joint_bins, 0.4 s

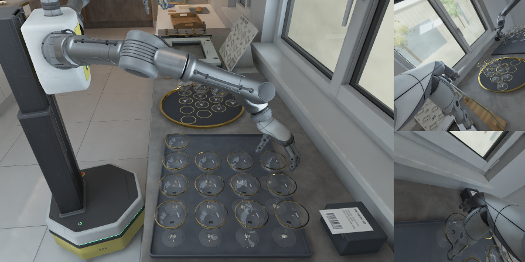R joints 86 77 -115 54 -89 43 -123, 688 -678 120, 1 0 -100, 59 -80 1, 104, tips 9 -10 133, 25 112 135, 7 112 135, -11 113 131. L joints 10 95 19 127 110 -54 3, 517 347 385, 23 -21 -95, -71 63 -31, 104, tips 9 10 133, 25 -112 135, 6 -113 135, -11 -113 131. Torso joints 684. Base. Camera 227 -1237 704, 26 77 -58, 95 -32 0

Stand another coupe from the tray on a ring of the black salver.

125 127 128 127 128 126 128 255 128 128 128 128 128 128 128 128 128 128 128 128 128 128 128 128 128 128 128 255 128 128 128 128 128 128 128 128 128 128 128 128 128 128 128 128
